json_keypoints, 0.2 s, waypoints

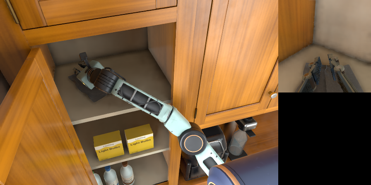R 636 507 1596, 89 38 -27, 46 -80 39, 22. Camera -175 399 2070, 76 -14 -64, -24 -97 -7
{"arm": {"points": [529.6, 462.3, 1628.7, 626.3, 524.1, 1587.9, 645.5, 490.6, 1604.1]}}

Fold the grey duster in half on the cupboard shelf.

{"arm": {"points": [528.4, 465.0, 1630.4, 623.1, 530.6, 1591.0, 643.4, 497.6, 1607.0]}}
